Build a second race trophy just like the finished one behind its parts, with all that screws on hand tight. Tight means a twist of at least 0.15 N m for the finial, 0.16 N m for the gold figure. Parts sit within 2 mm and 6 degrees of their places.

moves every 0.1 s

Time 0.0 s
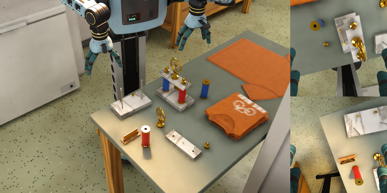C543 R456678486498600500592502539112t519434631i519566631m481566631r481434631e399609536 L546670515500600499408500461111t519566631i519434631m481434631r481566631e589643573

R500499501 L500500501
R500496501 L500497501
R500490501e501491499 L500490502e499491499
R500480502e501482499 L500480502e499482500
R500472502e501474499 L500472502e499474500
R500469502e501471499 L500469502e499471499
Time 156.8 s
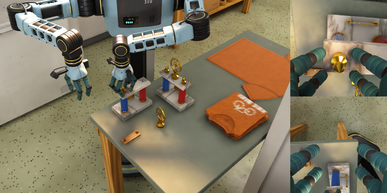C543 R433690461501600499439501579049t519467631i519533631m481532631r481468631e377638512 L474712488500600501572499570032t519524631i519475631m481476631r481524631e548643502

R506506504503500496500t500495500i500505500m500505500r500495500 L499499505499486500500
R508512507505500493500r500495500 L498499505500471500500
R510515508507499491500t500495500i500505500m500506500r500494500 L499499503500456500500
R513518510508499490500t500496500i500505500m500505500r500495500 L500500502500446500500
R514519511509499489500t500495500i500506500m500506500r500494500 L501500501500441500500
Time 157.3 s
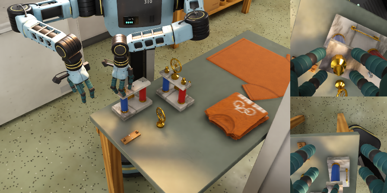C543 R436695464510599506439501579061t519461631i519538631m481539631r481461631e376640512 L473712489500600501537500593032t519524631i519475631m481476631r481524631e547642502

R515519511509500489500t500495500i500506500m500505500r500495500 L501500501500440500500
R514519511509500488500t500495500i500506500m500506500r500494500 L501499501499439500500
R514519511509500488500t500495500i500505500m500505500r500495500 L501499501499439500500
R514519511509499488500t500494500i500506500m500507500r500494500 L501499502499439500500
R514519511509499488500i500505500r500495500 L501499502500439500500e499495500
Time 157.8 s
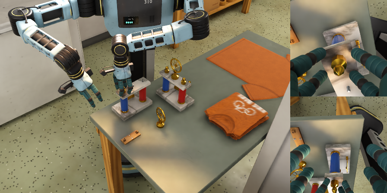C543 R442703468525595519439501579077t519453632i519546632m481546631r481454631e376644512 L473712489500600500455500590032t519524631i519475631m481476631r481524631e547642502

R514520511509499489500t500494500i500507500m500507500r500493500e502511497 L501500501500439500500
R514520510509500489500 L501500501500439500500e498495500
R514521510508500489500t500494500i500507500m500506500r500493500e503515497 L500500501500439500500
R514520510508500488500m500505500 L500498501499439500500
R514522511509500488500t500494500i500507500m500507500r500493500 L500500502499439500500e498496501
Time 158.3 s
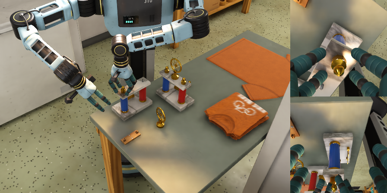C543 R447712472539587531438500578094t519445632i519555632m481555631r481445631e378648511 L472712488500600500403500526032t519524631i519475631m481476631r481524631e546640502

R514520510509500488500e505515495 L501499501499439500500
R515520510509500489500t500494500i500506500m500506500r500494500 L501499501500439500500
R515521511509499489500 L501499501500439500500
R515523511508499489500t500495500i500505500m500505500r500495500 L501499501500439500500
R515525513508499489500 L501500502500439500500
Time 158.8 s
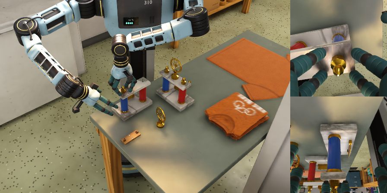C543 R453720476552575542437500578110t519437632i519563632m481563631r481437631e380654508 L472712488501600499417500444032t519524631i519475631m481476631r481524631e546638503

R515526513507500490500t500497500i500503500m500503500r500497500 L501500502500439500500
R515527513506500491500 L501500502500439500500
R515527513505500493500 L501499501500439500500
R515527513504500495500 L502499501500439500500
R515527513t500501500i500498500m500498500r500502500 L502499500500439500500
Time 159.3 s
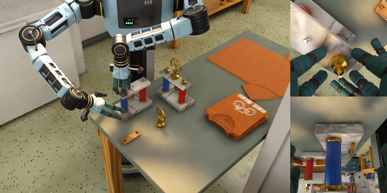C543 R459731481560564548437501577112t519434631i519566632m481566631r481434631e384661506 L473712487501600500487500401032t519524631i519475631m481476631r481524631e546637503

R516526515502501498500i500499500m500499500r500501500 L501499501500439500500
R517524516 L501499501500439500500
R517520516t500504501i500494502m500494502r500506502 L501500501500439500500
R516517514t500501500i500500499m500501500r500501500 L501500501500441500500
R513513512t500504501i500493502m500492502r500508502 L501500501500452500500
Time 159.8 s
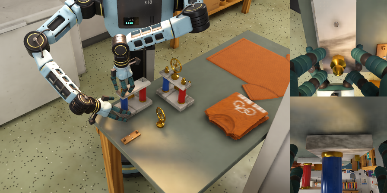C543 R466740486561562549437500578109t519437632i519562632m481562632r481438632e387666505 L474712487501600501566500425032t519524631i519475631m481476631r481524631e545635503

R510509509t500510502i500485503m500484503r500516503 L501499501500466500500
R506505506t500501500i500498500m500498500r500502500 L501499501500481500500
Rt500496499i500506498m500507498r500493498 L501499502500491500500
Rt500493498i500509497
Ri500506498 L501499501
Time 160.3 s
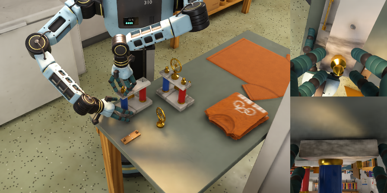C543 R468743489561562549437500578109t519437632i519562632m481561632r481439632e388668505 L474712488501600501586500448032t519524631i519475631m481476631r481524631e545634503

Ri500502499
Rm500501499
Rt500511499i500488500m500490499r500511499
Rt500511500i500488500m500489500r500511500
Rt500511500i500488500m500489500r500511500
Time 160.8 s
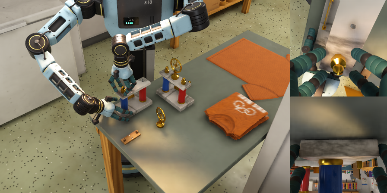C543 R468743489561562549437501578101t519442631i519559631m481559632r481442632e388668505 L474712487501600501586500449032t519524631i519475631m481476631r481524631e545634503

Rt500499500i500499500m500501500r500499500
Rt500510502i500482503m500485502r500515502
Rt500523501i500463500m500466500r500534499
Rt500533499i500450495m500452494r500547494
hold
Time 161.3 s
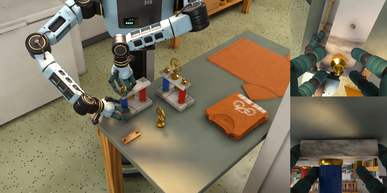C543 R468743488562562549437501578090t519448632i519554631m481526633r481467633e388668505 L474712487501600501586500448032t519524631i519475631m481476631r481524631e545634503

Rt500534496i500449491m500479492r500528491
Rt500526498i500459496m500504500r500516495
Rt500518499i500470499m500516502r500504498
R500499502500499500500t500512500i500476501m500520503r500497499
Rt500509501i500481502m500520503r500493500
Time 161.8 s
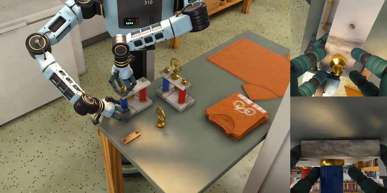C543 R468743488562562549437501578090t519449631i519555630m481525631r481466632e388668505 L474712487501600501586500448032t519524631i519475631m481476631r481524631e545634503

Rt500508501i500485502m500516501r500492500
Rt500507501i500487502m500512500r500493500
Rt500506501i500489502m500509500r500493500
Ri500491501m500507499r500494499
Rt500508501i500486502m500501500r500500499
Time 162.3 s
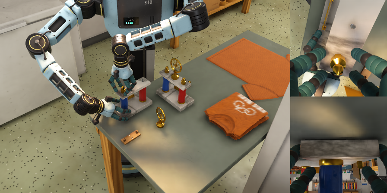C543 R468743489561562549437501578092t519447631i519555630m481544632r481457632e388668505 L474712487501600501586500448032t519524631i519475631m481476631r481524631e545634503

Rt500514501i500478501m500491500r500510500 Li500501500m500502500r500498500
Rt500521500i500467499m500479498r500521498 L498500498t500496499i500507498m500507498r500493498
Rt500523500i500464499m500478498r500522498 L496501494t500497500i500503500m500503500r500498500
Rt500518500i500472500m500491499r500508499 L494503491500499500500t500497500i500506499m500506499r500495499
Rt499513501i500478501m500505501r500499500 L494503490t500501501i500499501m500499501r500501501
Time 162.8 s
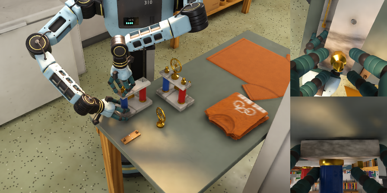C543 R468743488561562549437500578090t519449630i519555630m481525631r481467631e388668505 L473712486501600501586500449025t519521631i519480631m481480631r481520631e543635503

Rt499510501i500482501m500513501r500494500 L496502493t500500501r500502500
Rt500508501i500485502m500515501r500492501
Rt500506501i500487502m500513500r500492500 Li500499500
Rt500506501i500489502m500510500r500493500 Lm500499500
Rt500505501i500490502m500507500r500494500 Lt499500500
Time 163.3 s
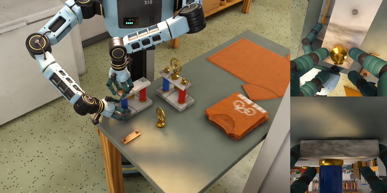C543 R468743489561562549437501578092t519447631i519555630m481542632r481458632e388668505 L471713484501600501586500449026t519521631i519479631m481479631r481522631e542635503

Rt500507501i500487502m500501500r500499500
Rt500512501i500480501m500492500r500508500 Lt500497499i500503499m500504499r500498500
Rt500520501i500469500m500480499r500520499 L500500500t500493498i500510497m500511497r500491498
Rt500527499i500458497m500471496r500529496 Lt500487495i500519493m500520492r500481493
Rt500522500i500466499m500484498r500516498 L500500501t500480491i500530485m500530484r500470485
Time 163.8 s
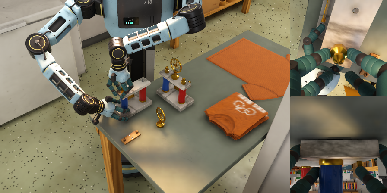C543 R468743488561562549437501578090t519449631i519555630m481528631r481467632e388668505 L471713484501600501586500449017t519516630i519483630m481488629r481514629e541636503

Rt500516501i500473501m500501500r500504500 Lt500475487i500536478m500532479r500468480
Rt500512501i500479501m500514502r500497500 Lm500523485r500477485
Rt500509501i500482502m500517502r500493500 Lt500477488i500535478m500523485r500477485
Rt500507501i500486502m500515501r500492500
Rt500506501i500488502m500512500r500492500
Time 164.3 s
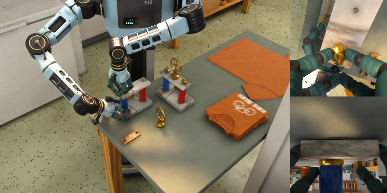C543 R468743488561562549437501578091t519448631i519555630m481537632r481462632e388668505 L471713484501600501586500449011t519514629i519487629m481498625r481505626e541636503

Rt500505501i500489502m500509500r500493500
Ri500490501m500507499
Rt500509501i500484502m500499500r500502500
Rt500516500i500474501m500487499r500513499
Rt500524499i500462498m500473497r500526496
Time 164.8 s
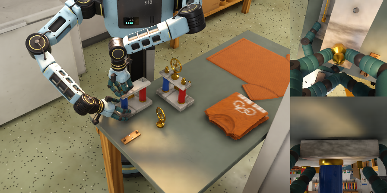C543 R468743488561562549437501578091t519448631i519555630m481542632r481459632e388668505 L471713484501600501586500449011t519514629i519487629m481498625r481506626e541636503

Rt500526499i500458497m500473496r500527496
Rt500520500i500468499m500491499r500510499
Rt500514501i500474501m500508501r500501500
Rt500510501i500479501m500517502r500495500
Rt499508501i500483502m500517502r500493500
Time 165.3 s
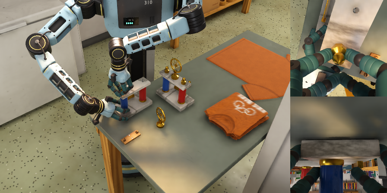C543 R468743488561562549437501578091t519449630i519555630m481529631r481465632e388668505 L471713484501600501586500449011t519514629i519487629m481498625r481506626e541636503

Rt499507501i500486502m500514501r500492500
Rt500506501i500489502m500511500r500492500
Rt500505501i500490502m500509500r500493500 L500499501500503500500
Ri500491502r500494500 L500499502500507500500
Rt500508501i500485502m500499500r500502500 L499499502500511500500
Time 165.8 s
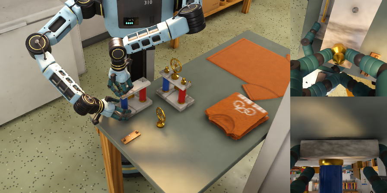C543 R468743489561562549437501578092t519447631i519555630m481546632r481455632e388668505 L471713484501600501585500447011t519514629i519487629m481498625r481506626e541636503

Rt500514501i500477501m500489500r500511500 L498499503499515500500
Rt500522500i500465499m500476498r500524498 L498499503499517500500
Rt500527499i500458496m500471495r500528495 L498499503500518500500
Rt500521500i500467499m500486498r500513498 L498499503500519500500
Rt500515501i500474501m500504501r500502500 L498499503500519500500
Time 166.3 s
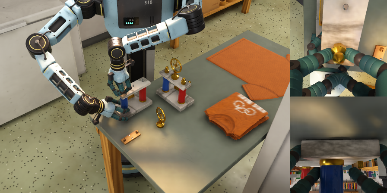C543 R468743488561562549437500578090t519449630i519556630m481520629r481467631e388668505 L470713484501600501571500430011t520514629i519486629m481498625r481506626e541636503

Rt500511501i500479502m500516503r500496501 L498499504500519500500
Rt500509501i500482502m500518502r500493500 L499499504500518500500
Rt500507501i500486502m500515501r500492500 L499499503500516500500
Rt500506501i500488502m500511500r500492500 L500499503500514500500t499477489i500535477r500476484
Rt500505501i500489502m500508500r500493500
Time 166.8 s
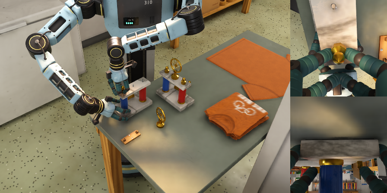C543 R468743488561562549437501578091t519448630i519555630m481541632r481459632e388668505 L469713485501600501553500415011t520514629i519486629m481498625r481506626e540637503

Ri500490502m500506500r500495500
Rt500509501i500484502m500499500r500502500
Rt500515501i500476501m500488500r500512500
Rt500523500i500464498m500475497r500525497
Rt500527499i500457496m500472495r500528495
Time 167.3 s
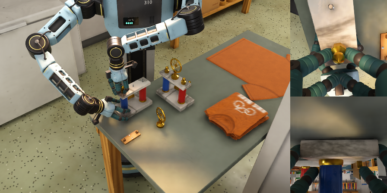C543 R468743488561562549437501578090t519448631i519554631m481534632r481465632e388668505 L469713485501600501550500413011t520514629i519486629m481498625r481506626e541637503

Rt500520501i500469500m500490499r500510499 L501499501500502500500i501535476
Rt500514501i500475501m500507501r500501500 L500499502500505500500
Rt500510501i500480501m500517502r500495500 L500499502500508500500i501536476
Rt500508501i500484502m500517502r500493500 L500499503500511500500i501536476
Rt500507501i500486502m500514501r500492500 L500499503500513500500t498477488i501535476
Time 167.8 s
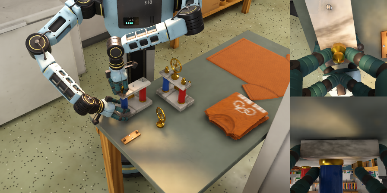C543 R468743488561562549437501578091t519448630i519555630m481534632r481463632e388668505 L469713485501600501545500411011t520514629i519486629m481498625r481506626e540637503

Rt500506501i500489502m500511500r500493500 L500499504500515500500i502536476
Rt500505501i500490502m500508500r500494500 L500499504500514500500i502536476
Rt500506501i500488502m500504500r500497500 L500499503500512500500i502536476
Rt500510501i500482502m500496500r500504500 L500499503500509500500i502536476
Rt500516500i500473500m500485499r500514499 Li502536476
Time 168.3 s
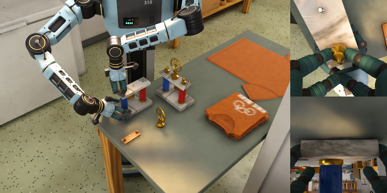C543 R468743488561562549437501578092t519447631i519555631m481544632r481457632e388668505 L468713486501600501529500404011t519514629i519486629m481498625r481506626e540638503

Rt500524500i500461498m500474497r500526497 Li502536476
Ri500463498m500479497r500521497 Li502536476
Rt500517501i500471501m500496500r500506500 Li502536476
Rt500513501i500477501m500510501r500498500 Li502536476
Rt500509501i500483502m500518502r500492500 Li502536476
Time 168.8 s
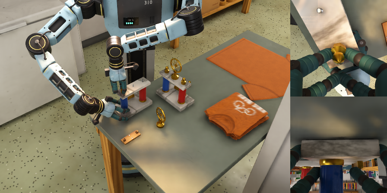C543 R468743488561562549437501578090t519449631i519555630m481526631r481466632e388668505 L468713486501600501528500404011t519514629i519486629m481498625r481506626e540638503

Rt500507501i500486502m500517501r500491500 L501499502500504501500i502536476
Rt500506501i500488502m500513500r500492500 L501499502500508501500i502536476
Rt500505501i500489502m500509500r500493500 L500499503500514500500i502536476
Ri500490502 L500499503500517500500i502536476
Rt500509501i500484502m500498500r500502500 L500499504499520500500i502536476
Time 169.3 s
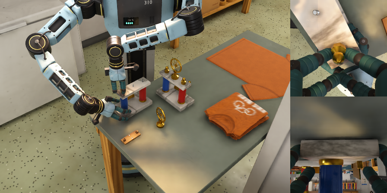C543 R468743488561562549437501578092t519447631i519555630m481545632r481456632e388668505 L468713486501600501517500401011t519514629i519486629m481498625r481506626e540638503

Rt500515501i500475501m500487500r500513500 L501499504500520500500i503536476
Rt500524500i500462498m500474497r500526497 L501499504500518500500i503536475
Rt500527499i500457496m500472495r500528495 L501499503500515500500i503536475
Rt500521500i500467499m500489498r500511498 L501499503500510500500i503536475
Rt500515501i500474501m500507501r500502500 L501499502t499477489i503536475
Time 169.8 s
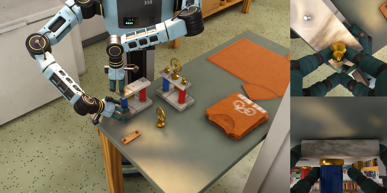C543 R468743488561562549437500578090t519449631i519555630m481519629r481467632e388668505 L467713487500600500495500400010t518513629i519486629m481498625r481506626e541638503

Rt500511501i500479501m500517503r500496500 Lt500478489i503536475
Rt500509501i500483502m500518502r500493500 Li503536475
Rt500508501i500486502m500515501r500492500 Li503536475
Rt500507501i500488502m500511500r500493500 Li503536475
Rt500506501i500491502m500509500r500493500 Lt500489495i502520490m500512493r500487493
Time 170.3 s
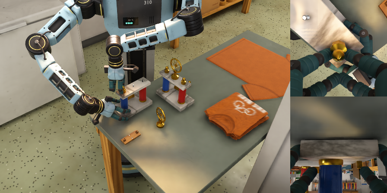C543 R468743488561562549437501577091t519447631i519555630m481541632r481459632e388668505 L467713488501600500492500400010t518513629i519487629m481498625r481506626e541638503

Ri500490502m500505500r500496500 Lt500501500i500499500m500501500r500501500
Rt500510501i500484501m500497500r500503500 Lt500502500i500498500m500498500r500502500
Rt500516501i500474501m500486500r500514500 Lt500504500i500496500m500496500r500504500
Rt500525500i500462498m500473497r500527497 Lt500506500i500495500m500489502r500507501
Rt500527499i500460497m500474496r500526496 Lt500508501i500493501m500486504r500510503
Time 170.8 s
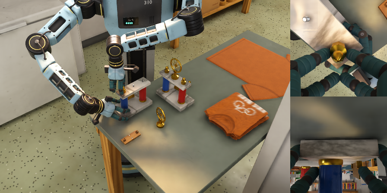C543 R468743488561562549437501577090t519448631i519554631m481533632r481466632e388668505 L468713487501600500492500400020t518518629i519482630m481493626r481510627e541638503

Rt500520501i500469500m500492499r500510499 Li500494501m500487504r500510504
Rt500514501i500475501m500508501r500501500 Lt501502501i500497501m500490503r500508503
Rt500510501i500480501m500517502r500495500 L501499503500505500500r500506502
Rt500509501i500483502m500517502r500493500 L501499504500512500500m500496501
Rt500507501i500486502m500514501r500492500 L502500504500519500500
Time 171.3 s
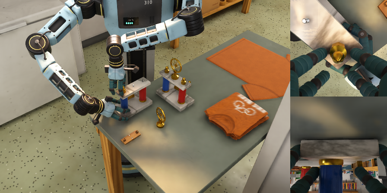C543 R468743488561562549437501578091t519448631i519555630m481534632r481463632e388668505 L468713488501600500488500401030t519523631i519477631m481479631r481522631e541638503

Rt500506501i500489502m500511500r500493500 L502500505500523500500
Ri500490502m500508500r500494500 L502499505499525500500r500501500
Rt500507501i500488502m500503500r500498500 L502499505499526500500m500499500
Rt500512501i500481502m500494500r500506500 L502499504500522501500
Rt500519501i500470500m500482499r500518499
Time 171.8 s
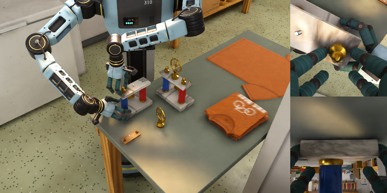C543 R468743488561562549437501577091t519447631i519555631m481543632r481457632e388668505 L468713489501600499456500410030t519523631i519477631m481477631r481523631e541639503

Rt500528499i500457496m500470495r500530495
Rt500525500i500462498m500479497r500520497 L501500502500502500500
Rt500518500i500471500m500498499r500507499
Rt500513501i500476501m500513502r500499500
Rt500509501i500483502m500520503r500493500 Lt500501500
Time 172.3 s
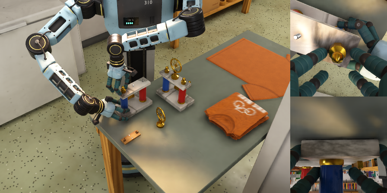C543 R468743488561562549437501578090t519449631i519555630m481525631r481466632e388668505 L468713490501600500451500413029t519523631i519477631m481477631r481523631e542639503

Rt500507501i500486502m500518502r500491500 L502500502t500495499i500509498m500509498r500491498
Rt500506501i500488502m500513500r500491500 Lt500496500i500504500m500504500r500496500
Rt500506501i500490502m500509500r500493500 Li500504500m500504500r500496500
Ri500489502r500497500 Lt500497501i500503501m500503501r500497501
Rt500511501i500483502m500497500r500505500 Lt500496501i500504501r500496501
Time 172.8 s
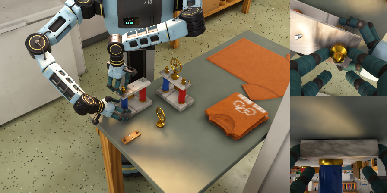C543 R468743488561562549437501577092t519447631i519555631m481544632r481456632e388668505 L468713490501600500451500413021t519519631i519481631m481482631r481518631e542639503

Rt500518500i500472500m500485499r500516499 Li500505500m500504500r500496500
Rt500527499i500459497m500471496r500528496 Lt500494500i500506500m500504500r500495500
Rr500525496 Lt500493499i500507499m500504500r500495500
Rt500520501i500469500m500493499r500509499 Lt500493499i500508499m500504500r500495500
Rt500514501i500475501m500510502r500501500 Lt500492499m500504500r500495500
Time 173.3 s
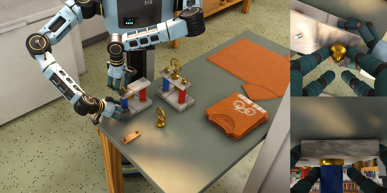C543 R468743488561562549437500578090t519449630i519555630m481519630r481467632e389668505 L468713490501600500451500413019t519517632i519481633m481488631r481511631e542639503

Rt500511501i500480501m500518502r500496500 Lt500492499m500504500r500495500
Rt500509501i500484501m500517501r500493500 Lt500491498i500510498m500504500r500495500
Rt500508501i500487501m500514500r500492500 Lt500490498m500504500r500496500
Rt500507501i500489502m500511500r500493500 L502502502m500505500
Rt500506501i500490502m500508500r500494500 Lt500489498i500511498
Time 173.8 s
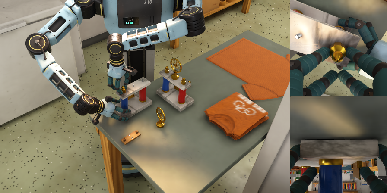C543 R468743488561562549437501578091t519447630i519555630m481541632r481459632e388668505 L468712490501600499451500413019t519516633i519481633m481491632r481507632e542638503

Rt500505501i500491502m500506500r500495500 Lt500489498
Rt500508501i500486502m500499500r500501500 Lt500488498
Rt500514501i500479501m500490500r500510500 Li500513497
Rt500521500i500468499m500478498r500522498 Lt500489497
Rt500526499i500461497m500473496r500527496 L502503503i500514497
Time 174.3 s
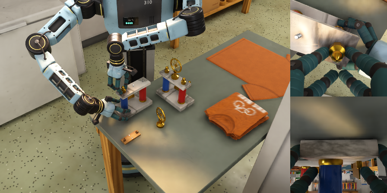C543 R468743488561562549437501577090t519448630i519554631m481536632r481464632e388668505 L468712489501600499451499413018t519515635i519480634m481492632r481508633e542638503

Rt500519501i500471500m500490499r500510499 Lt500503497i500502497m500490499r500510499
Rt500514501i500477501m500506501r500501500 L502502503t500506497i500498497m500487499r500513499
Rt500510501i500481501m500515502r500495500 Lt500502497i500501497m500491499r500509499
Rt500509501i500484502m500516502r500492500 Lt500503498i500498498m500493499r500507499
Rt500507501i500487502m500513501r500492500 Lt500501499i500499499
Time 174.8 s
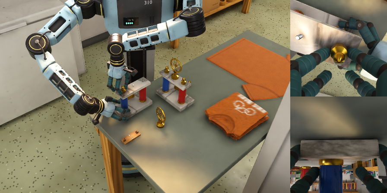C543 R468743488561562549437501578091t519448630i519555630m481535632r481463632e388668505 L468713490501600500451500413022t519519631i519481631m481482631r481518631e542639503

Rt500506501i500489502m500510500r500493500
Ri500490502m500507500r500494500 Lm500499500
Ri500488502m500503500r500498500
Rt500511501i500482501m500495500r500506500
Rt500517501i500473501m500484499r500516499
